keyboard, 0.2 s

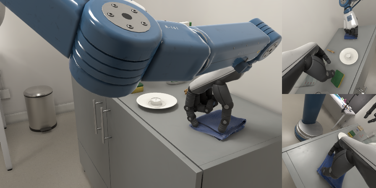R 198 381 710, 9 99 -6, -81 11 58, 39, tips 22 25 176, 21 108 178, 9 62 105, -14 57 94, -30 55 85. L -35 204 1024, 0 100 1, -100 0 6, 18, tips 21 -39 177, 22 -93 178, 9 -62 106, -14 -57 94, -30 -55 84. Camera 412, 0 37 93, 100 0 0

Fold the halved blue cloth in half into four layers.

R> x1 thumb -1 5 0 index 1 -4 0 ring 0 0 -1
